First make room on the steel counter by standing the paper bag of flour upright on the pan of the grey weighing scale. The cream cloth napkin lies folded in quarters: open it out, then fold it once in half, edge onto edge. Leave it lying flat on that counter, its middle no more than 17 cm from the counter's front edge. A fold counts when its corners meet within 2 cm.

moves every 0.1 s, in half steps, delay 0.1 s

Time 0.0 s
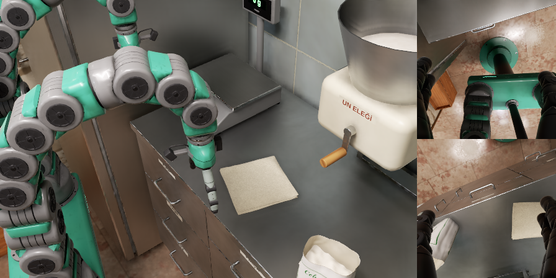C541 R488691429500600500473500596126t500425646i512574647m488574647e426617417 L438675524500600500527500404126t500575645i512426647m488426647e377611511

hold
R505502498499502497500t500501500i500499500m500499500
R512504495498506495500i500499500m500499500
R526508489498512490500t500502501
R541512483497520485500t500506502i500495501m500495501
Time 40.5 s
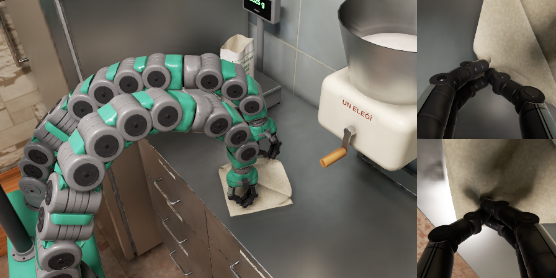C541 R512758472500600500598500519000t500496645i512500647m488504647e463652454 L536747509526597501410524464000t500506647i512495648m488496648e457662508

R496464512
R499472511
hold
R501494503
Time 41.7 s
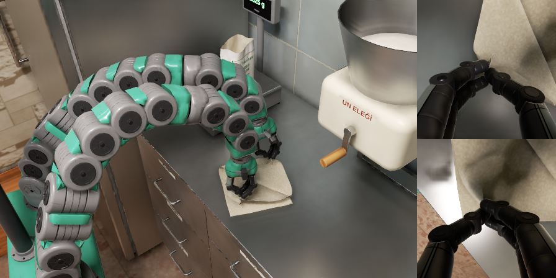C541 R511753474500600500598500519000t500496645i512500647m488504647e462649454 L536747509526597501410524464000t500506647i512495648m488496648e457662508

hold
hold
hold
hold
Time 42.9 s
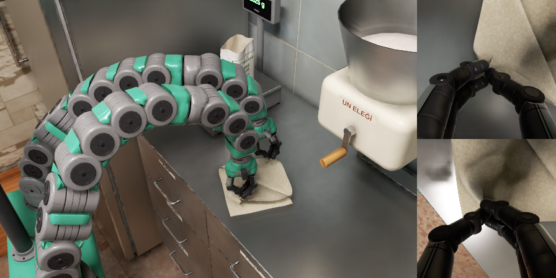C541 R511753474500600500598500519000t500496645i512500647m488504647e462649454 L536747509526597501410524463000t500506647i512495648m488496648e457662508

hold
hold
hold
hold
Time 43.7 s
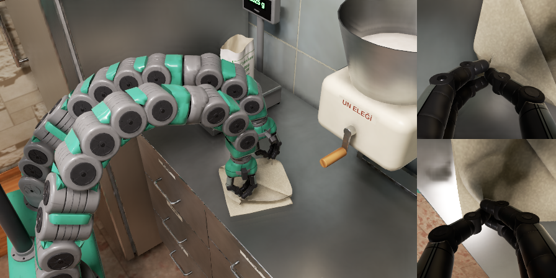C541 R511753474500600500598500519000t500496645i512500647m488504647e462649454 L536747509526597501410524464000t500506647i512495648m488496648e457662508

hold
hold
hold
hold
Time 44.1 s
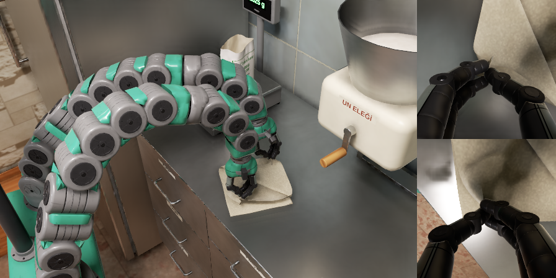C541 R511753474500600500598500519000t500496645i512500647m488504647e462649454 L536747509526597501410524464000t500506647i512495648m488496648e457662508

hold
hold
hold
hold
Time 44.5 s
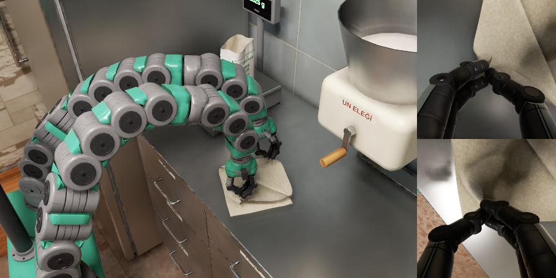C541 R511753474500600500598500519000t500496645i512500647m488504647e462649454 L536747509526597501410524464000t500506647i512495648m488496648e457662508

hold
hold
hold
hold
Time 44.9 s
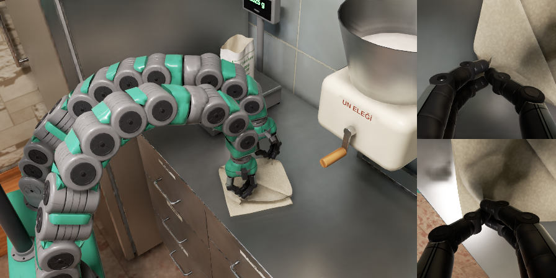C541 R511753474500600500598500519000t500496645i512500647m488504647e462649454 L536747509526597501410524464000t500506647i512495648m488496648e457662508

hold
hold
hold
hold
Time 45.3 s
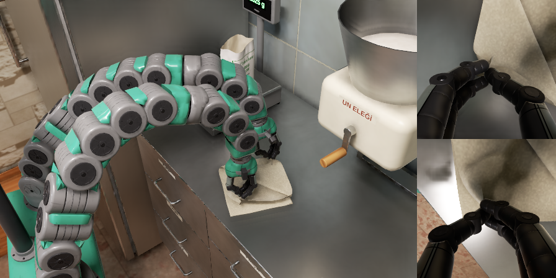C541 R511753474500600500598500519000t500496645i512500647m488504647e462649454 L536747509526597501410524464000t500506647i512495648m488496648e457662508

hold
hold
hold
hold
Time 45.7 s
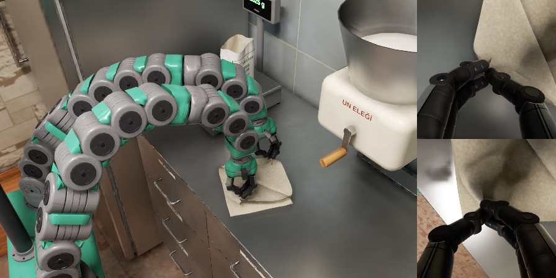C541 R511753474500600500598500519000t500496645i512500647m488504647e462649454 L536747509526597501410524464000t500506647i512495648m488496648e457662508

hold
hold
hold
hold
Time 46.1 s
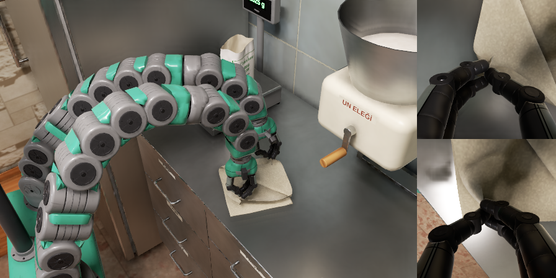C541 R511753474500600500598500519000t500496645i512500647m488504647e462649454 L536747509526597501410524464000t500506647i512495648m488496648e457662508

hold
hold
hold
hold
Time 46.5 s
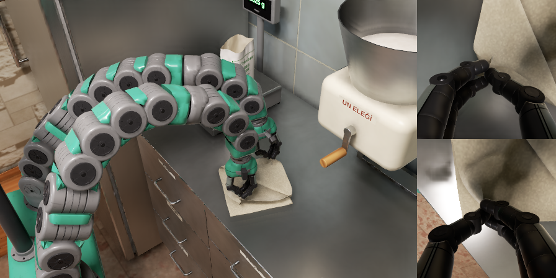C541 R511753474500600500598500519000t500496645i512500647m488504647e462649454 L536747509526597501410524464000t500506647i512495648m488496648e457662508

hold
hold
hold
hold
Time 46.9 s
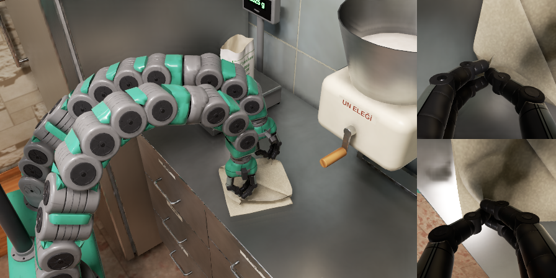C541 R511753474500600500598500519000t500496645i512500647m488504647e462649454 L536747509526597501410524464000t500506647i512495648m488496648e457662508

hold
hold
hold
hold
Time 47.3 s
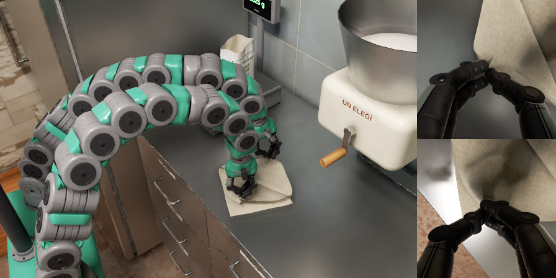C541 R511753474500600500598500519000t500496645i512500647m488504647e462649454 L536747509526597501410524464000t500506647i512495648m488496648e457662508

hold
hold
hold
hold
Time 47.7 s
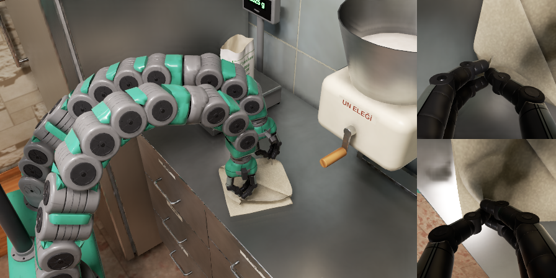C541 R511753474500600500598500519000t500496645i512500647m488504647e462649454 L536747509526597501410524464000t500506647i512495648m488496648e457662508

hold
hold
hold
hold
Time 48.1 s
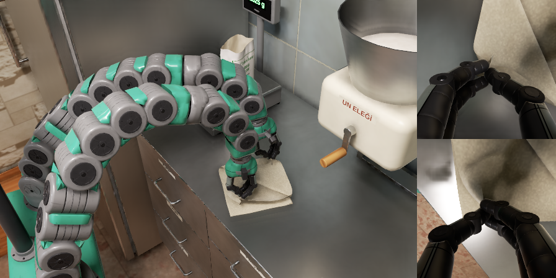C541 R511753474500600500598500519000t500496645i512500647m488504647e462649454 L536747509526597501410524464000t500506647i512495648m488496648e457662508

hold
R499506497
R501516494
R503526490
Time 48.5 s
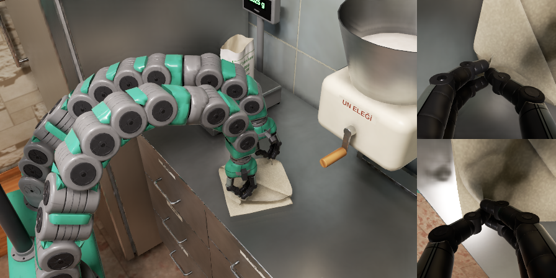C541 R511754474500600500598500519000t500496645i512500647m488504647e462650454 L536747509526597501410524464000t500506647i512495648m488496648e457662508

R504532488
R504530488
R500524491
R498512495
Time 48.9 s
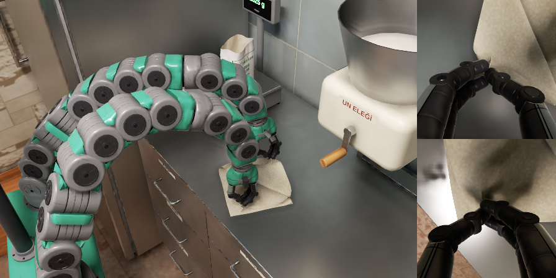C541 R512760472500600500598500519000t500496645i512500647m488504647e464653453 L536747509526597501410524464000t500506647i512495648m488496648e457662508

R499504497
hold
hold
hold
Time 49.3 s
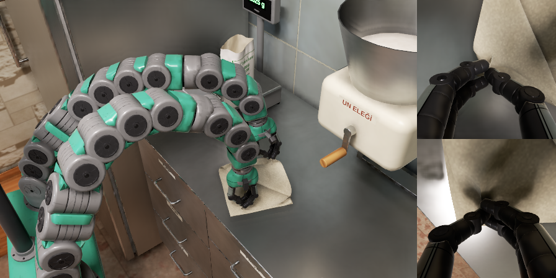C541 R512760471500600500598500519000t500496645i512500647m488504647e464653453 L536747509526597501410524464000t500506647i512495648m488496648e457662508

hold
Rt500504498i500497498m500496498
Rt500497499i500504499m500502499
Rt500490500i500512500m500509500
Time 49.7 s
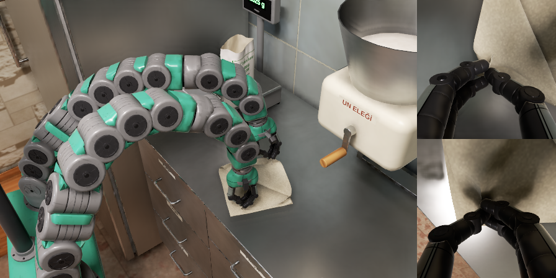C541 R512760471500600500598500519000t500496645i512501647m488504646e464653453 L536747509526597501410524464000t500506647i512495648m488496648e457662508

Rt500489500i500513500m500510500
Rt500491501
hold
Rm500502500
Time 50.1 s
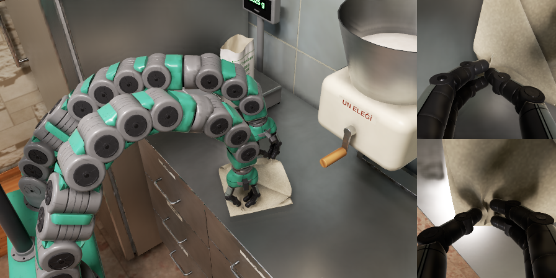C541 R512760471500600500598500519011t500485645i512513647m488513646e464653453 L536747509526597501410524464000t500506647i512495648m488496648e457662508

hold
hold
hold
R498506499
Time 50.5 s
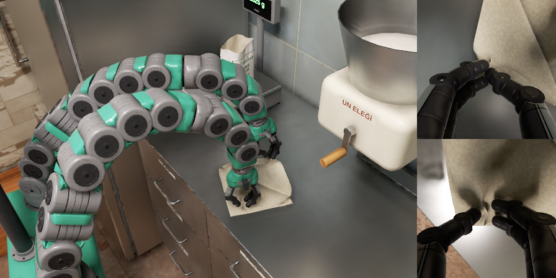C541 R512760471500600500598500519012t500485645i512514647m488514646e464653453 L536747509526597501410524464000t500506647i512495648m488496648e457662508

R497510501
R497510501
R500506500
hold
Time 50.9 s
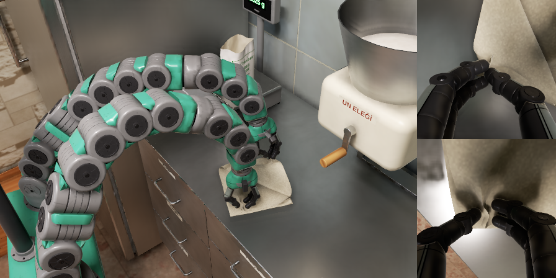C541 R511762471500600500598500519012t500485645i512514647m488514646e464654453 L536747509526597501410524464000t500506647i512495648m488496648e457662508

Rt500503500i500497500m500498500
Rt500505500i500495500m500496500
Rm500496500
Rt500505500i500495500m500495500
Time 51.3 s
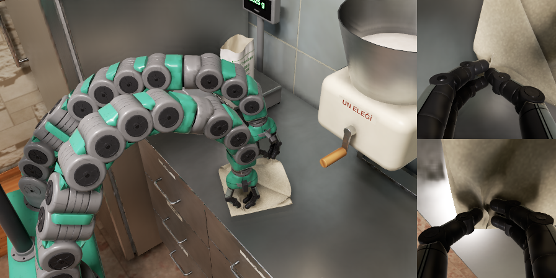C541 R512762471500600500598500519005t500489645i512511647m488511646e465654453 L536747509526597501410524464000t500506647i512495648m488496648e457662508

Rt500505500i500495500m500495500
Rt500505500i500495500m500495500
Rt500505500i500494500m500495500
Rt500505500i500494500m500495500
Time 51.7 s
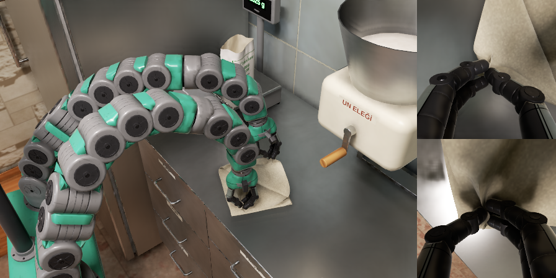C541 R512762471500600500598500519000t500493646i512506647m488507647e464653453 L536747509526597501410524464000t500506647i512495648m488496648e457662508

Rt500506500i500494500m500494500
Rt500503499i500497499m500498499
Rt500508496i500493497m500494497
Rt500511495i500490496m500491496
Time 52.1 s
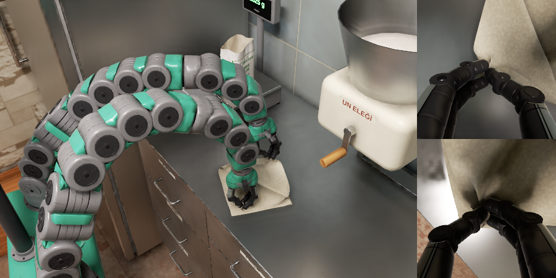C541 R512762471500600500598500519000t500493647i512505648m488506648e464653453 L536747509526597501410524464000t500506647i512495648m488496648e457662508

Ri500490496
hold
hold
hold
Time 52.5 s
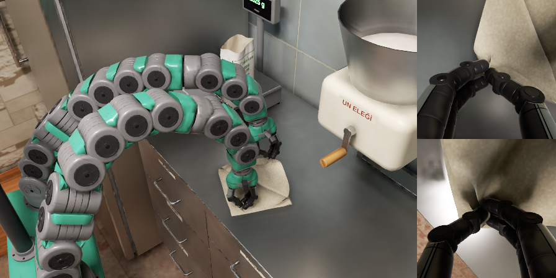C541 R512762471500600500598500519000t500494647i512505648m488506648e464653453 L536747509526597501410524464000t500506647i512495648m488496648e457662508

R498494504
R498484508
R496470512
R495460513
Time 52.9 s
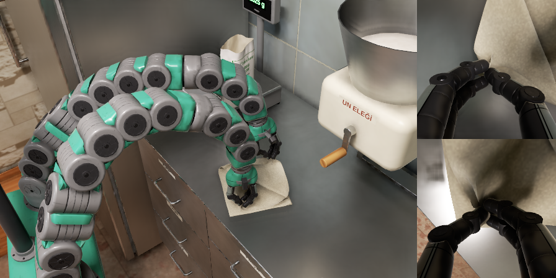C541 R511758473500600500598500519000t500494647i512505648m488506648e463652454 L536747509526597501410524464000t500506647i512495648m488496648e457662508

R498462512
R499472511
R501486507
hold
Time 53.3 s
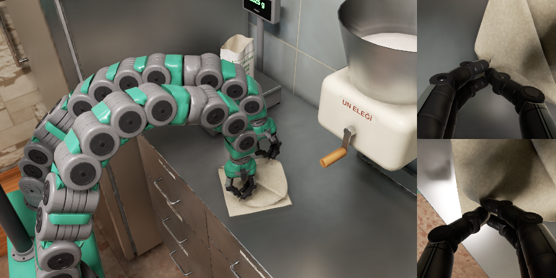C541 R511753475500600500598500519000t500494647i512505648m488506648e461649454 L536747509526597501410524464000t500506647i512495648m488496648e457662508

hold
hold
hold
hold
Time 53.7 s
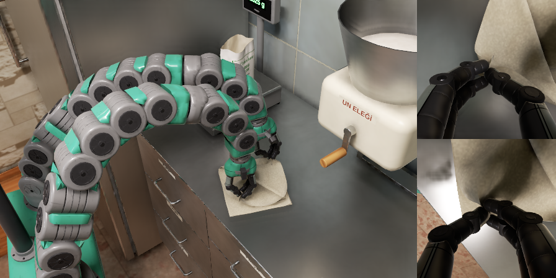C541 R511753475500600500598500519000t500494647i512505648m488506648e461649454 L536747509526597501410524464000t500506647i512495648m488496648e457662508

hold
hold
hold
hold
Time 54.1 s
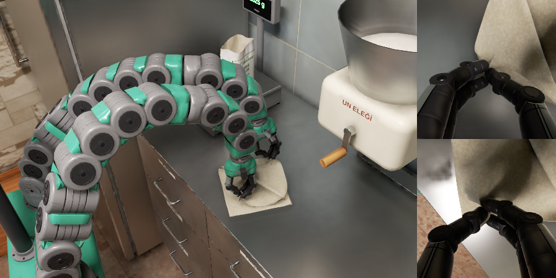C541 R511753475500600500598500519000t500494647i512505648m488506648e461649454 L536747509526597501410524464000t500506647i512495648m488496648e457662508

hold
hold
hold
hold
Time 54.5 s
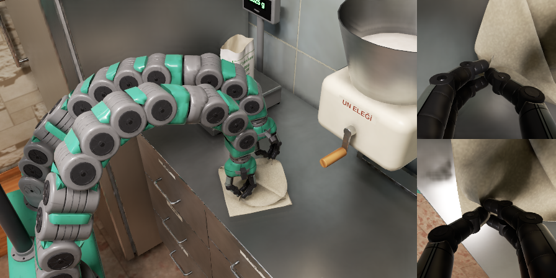C541 R511753475500600500598500519000t500494647i512505648m488506648e461649454 L536747509526597501410524464000t500506647i512495648m488496648e457662508

hold
hold
hold
hold
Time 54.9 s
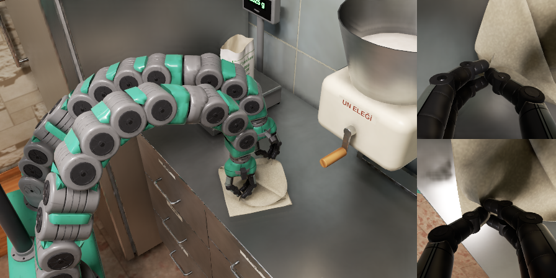C541 R511753475500600500598500519000t500494647i512505648m488506648e461649454 L536747509526597501410524464000t500506647i512495648m488496648e457662508

hold
hold
hold
hold
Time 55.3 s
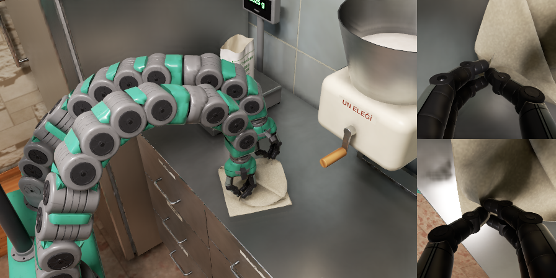C541 R511753475500600500598500519000t500494647i512505648m488506648e461649454 L536747509526597501410524464000t500506647i512495648m488496648e457662508

hold
hold
hold
hold
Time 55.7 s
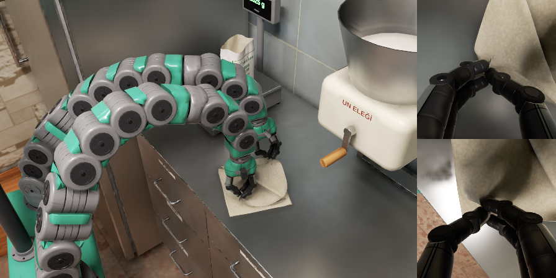C541 R511753475500600500598500519000t500494647i512505648m488506648e461649454 L536747509526597501410524464000t500506647i512495648m488496648e457662508

hold
hold
hold
hold
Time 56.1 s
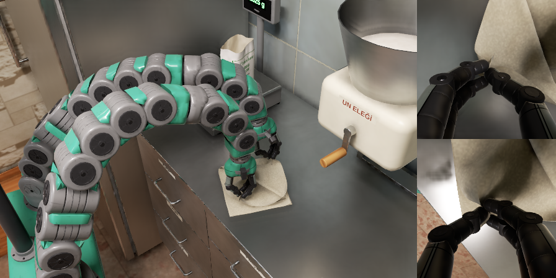C541 R511753475500600500598500519000t500494647i512505648m488506648e461649454 L536747509526597501410524464000t500506647i512495648m488496648e457662508

hold
hold
hold
hold
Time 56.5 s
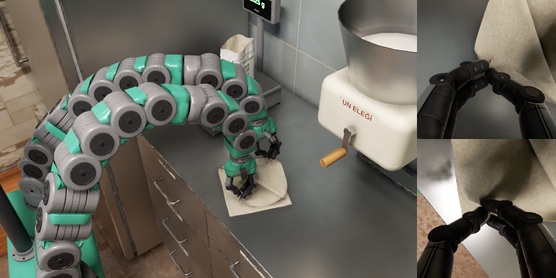C541 R511753475500600500598500519000t500494647i512505648m488506648e461649454 L536747509526597501410524464000t500506647i512495648m488496648e457662508

hold
hold
hold
hold
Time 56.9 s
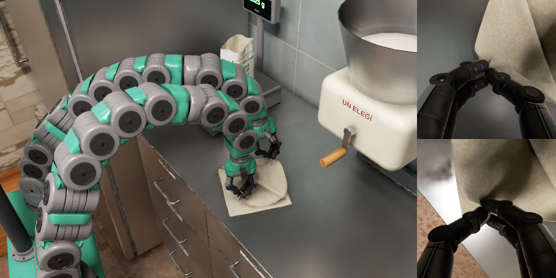C541 R511753475500600500598500519000t500494647i512505648m488506648e461649454 L536747509526597501410524464000t500506647i512495648m488496648e457662508

hold
hold
hold
hold
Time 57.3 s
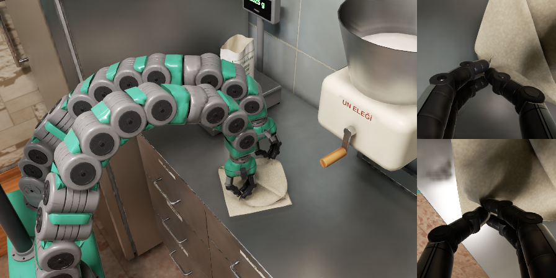C541 R511753475500600500598500519000t500494647i512505648m488506648e461649454 L536747509526597501410524464000t500506647i512495648m488496648e457662508

hold
hold
hold
hold
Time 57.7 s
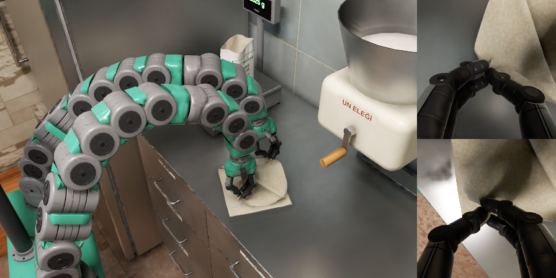C541 R511753475500600500598500519000t500494647i512505648m488506648e461649454 L536747509526597501410524464000t500506647i512495648m488496648e457662508

hold
hold
hold
hold
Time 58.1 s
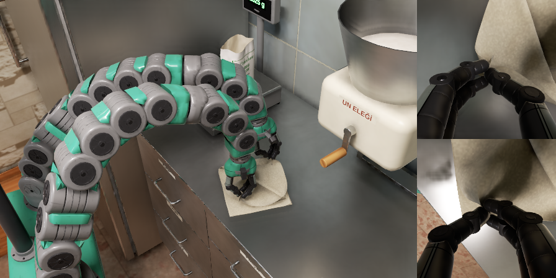C541 R511753475500600500598500519000t500494647i512505648m488506648e461649454 L536747509526597501410524464000t500506647i512495648m488496648e457662508

hold
R501492498500494500500 L493494501497494501500
R505482496500486500500 L482486500497488501500
R506470492499476497500 L468474501496480503500
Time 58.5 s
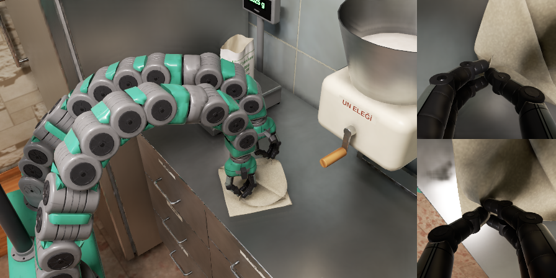C541 R511751475500600500597500523000t500494647i512505648m488506648e461648453 L535746509526597501412524460000t500506647i512495648m488496648e456661508

R509458491499466497500 L454462501495472504500
R510446489499456497500 L442450504494464508500
R514440487497450496500 L433446503493458510500
R515436485497446496500 L428444503491456509500
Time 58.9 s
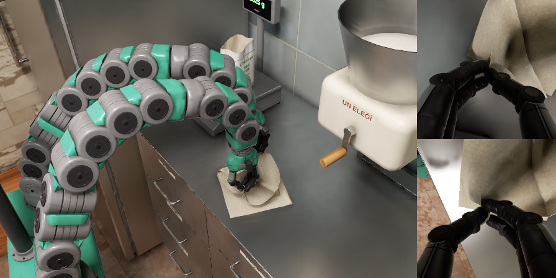C541 R513741472503600499586498550000t500494647i512505648m488506648e460643449 L523737509521598502423518439000t500506647i512495648m488496648e447652508

R515434485497446496500 L429440502492454507500e445452510
R515434485497446496500 L429440502491454509500
R514436487497446496500 L428444501492456511500
R514438487497446496500 L427442505493456510500
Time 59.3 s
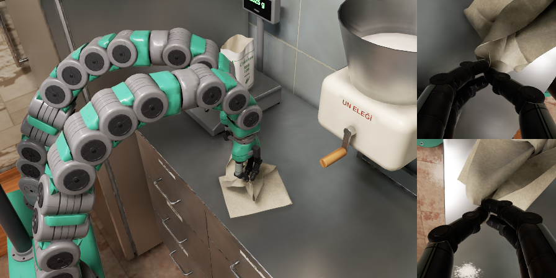C541 R516727469505600500561497580000t500494647i512505648m488506648e458637444 L508725509517599502446511417000t500506647i512495648m488496648e435641511

R515436485497448496500 L428444503493454510500
R513434484498448495500 L430440500491454509500
R506436480497450494500 L436436498490456506500
R499434479496454491500 L444436495490458502500
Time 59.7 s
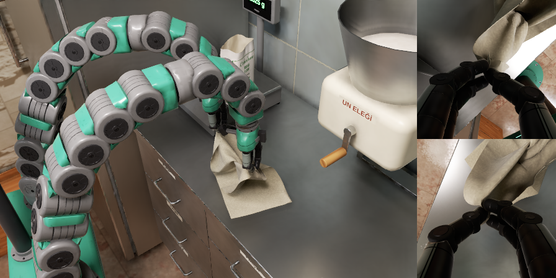C541 R519713466509600501527497596000t500494647i512504648m488506648e456632439 L494713509512599501474504403000t500506647i512495648m488496648e423632512

R492428476493456487500 L451430490488460496500
R484424469492460485500 L457426487489462492500
R476424467492462485500 L462424482488464489500
R475426466492464485500 L465422482489464487500
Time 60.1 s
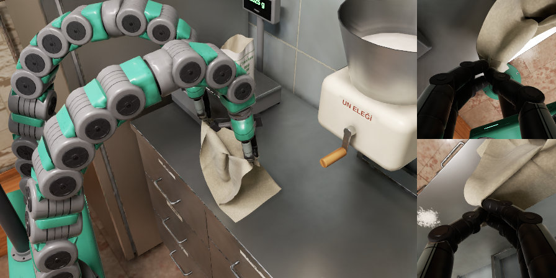C541 R516698460519598500498500600000t500494647i512504648m488506648e446625433 L485698507518598497501497400000t500506647i512495648m488496648e409624512

R475424466491464482500 L465424482489464487500
R473422466491464482500 L465426482489464487500
R474426464491466482500 L463424481489464487500
R476426465493466483500 L464424479489464487500
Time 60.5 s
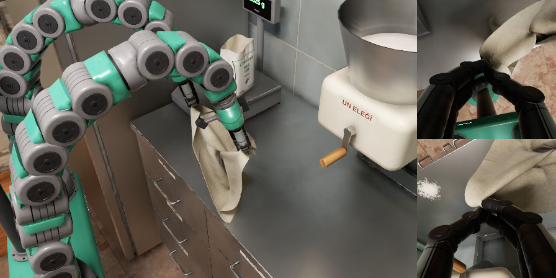C541 R511682453532595502473508596000t500494647i512505648m488506648e431618425 L477682503529596495526487404000t500506647i512495648m488496648e394617509

R476428465492464485500 L465426480489464487500
R478434468492468485500 L468432483490468488500
R480442474494474486500 L473444486492472489500
R487460482496480491500 L481460488495480493500
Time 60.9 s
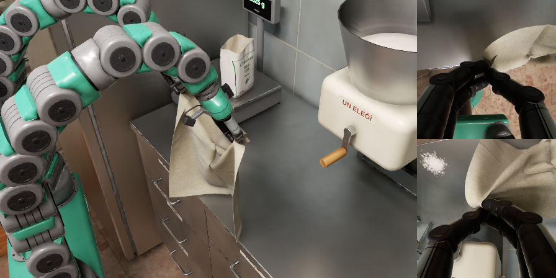C541 R506668446541591506453516587000t500494647i512504648m488506648e421613416 L471668499538592497546478414000t500506647i512495648m488496648e382613504

R493474487497486494500 L488474494496488495500
R497486494 L495486497
L498494499498498499500
hold
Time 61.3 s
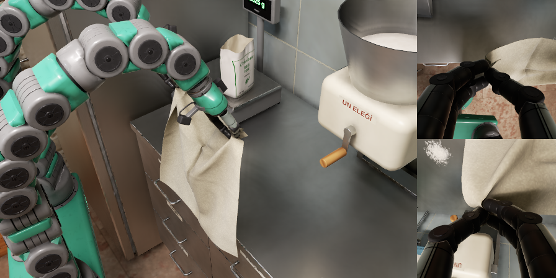C541 R505664445544590507448519584000t500494647i512504648m488506648e419612414 L469665498541591497551475417000t500506647i512495648m488496648e379612503

hold
hold
hold
hold
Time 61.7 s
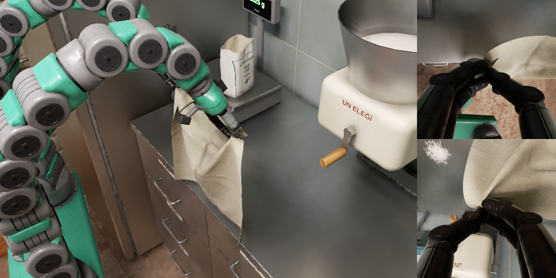C541 R505665445544590507448519584000t500494647i512504648m488506648e419612414 L469665498541591497551475418000t500506647i512495648m488496648e379612503

hold
hold
hold
hold
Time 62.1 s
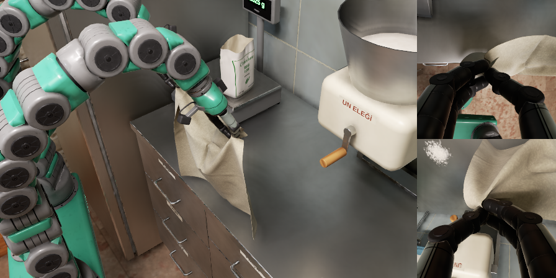C541 R505665445544590507448519584000t500494647i512504648m488506648e419612414 L469664498541591497551475418000t500506647i512495648m488496648e379612503

hold
hold
hold
hold
